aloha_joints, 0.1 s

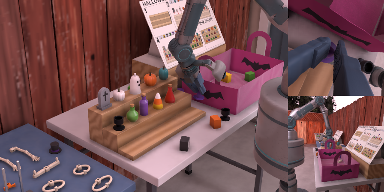R joints -10 45 118 -49 41 -42, 456 -52 92, -12 -52 -85, -98 -6 18, 11. Torso joints 208. Base. Camera -345 1408 861, 54 -72 -43, -80 -60 -1
[-0.167, 0.789, 2.067, -0.852, 0.712, -0.741, 0.12, 0.208, 0.000, 0.000, 0.000]

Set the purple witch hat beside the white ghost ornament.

[-0.168, 0.753, 2.075, -0.823, 0.733, -0.776, 0.08, 0.208, 0.000, 0.000, 0.000]
